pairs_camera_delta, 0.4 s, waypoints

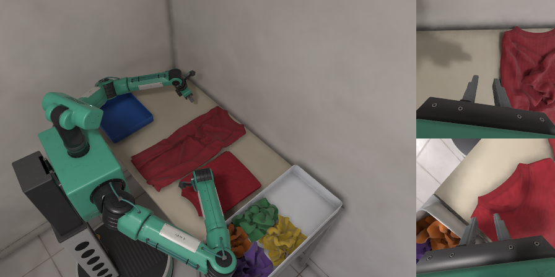R -20 287 1565, 0 62 79, -15 -78 61, 34. L -102 -233 1981, 34 43 84, 46 70 -55, 30. Base. Camera 1543, 0 -61 -79

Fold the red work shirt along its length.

R: position x=+0 y=+0 z=+0 | L: position x=-34 y=+3 z=-2 rotation rx=+0.2 ry=+10.8 rz=+14.0 | base forward=+0 left=+0 turn_left=+0.0
